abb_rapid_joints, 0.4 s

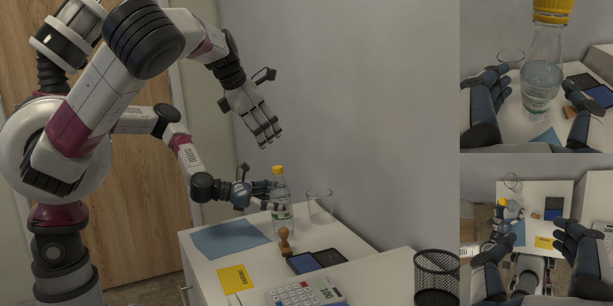R joints 153 36 55 114 -69 -57 150, 558 -123 375, 38 18 -90, 14 -98 -14, 61, tips 0 -43 145, 23 36 146, 0 36 146, -23 36 146. L joints 87 33 63 108 -23 61 24, 651 55 111, 91 -33 -26, -34 -94 0, 87, tips 0 53 145, 23 -51 147, 0 -51 147, -23 -51 147. Torso joints 161. Camera 218 -1171 668, 23 93 -29, 95 -27 -12
T_ROB_R: MoveAbsJ [153.2,36.4,55.0,114.0,-69.2,-56.7,150.1], vmax, fine, tool0;
T_ROB_R: g_MoveTo 60.9;
T_ROB_R: Set_thumb [0.0,-42.6,144.7];
T_ROB_R: Set_index [23.0,36.0,146.4];
T_ROB_R: Set_middle [0.0,36.0,146.4];
T_ROB_R: Set_ring [-23.0,36.0,146.4];
T_ROB_L: MoveAbsJ [86.6,32.5,62.6,108.4,-22.8,61.4,24.1], vmax, fine, tool0;
T_ROB_L: g_MoveTo 86.9;
T_ROB_L: Set_thumb [0.0,53.3,145.3];
T_ROB_L: Set_index [23.0,-51.2,146.7];
T_ROB_L: Set_middle [0.0,-51.2,146.7];
T_ROB_L: Set_ring [-23.0,-51.2,146.7];
Set_torso [160.9];

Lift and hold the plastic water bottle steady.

T_ROB_R: MoveAbsJ [152.3,34.2,57.1,112.2,-68.2,-57.8,150.1], vmax, fine, tool0;
T_ROB_R: g_MoveTo 47.4;
T_ROB_R: Set_thumb [0.0,-38.1,144.7];
T_ROB_R: Set_index [23.0,35.5,146.3];
T_ROB_R: Set_middle [0.0,35.5,146.3];
T_ROB_R: Set_ring [-23.0,35.5,146.3];
T_ROB_L: MoveAbsJ [86.8,32.6,62.6,108.6,-22.7,61.5,23.9], vmax, fine, tool0;
T_ROB_L: g_MoveTo 57.6;
T_ROB_L: Set_thumb [0.0,40.3,145.3];
T_ROB_L: Set_index [23.0,-33.2,146.8];
T_ROB_L: Set_middle [0.0,-33.2,146.8];
T_ROB_L: Set_ring [-23.0,-33.2,146.8];
Set_torso [160.0];
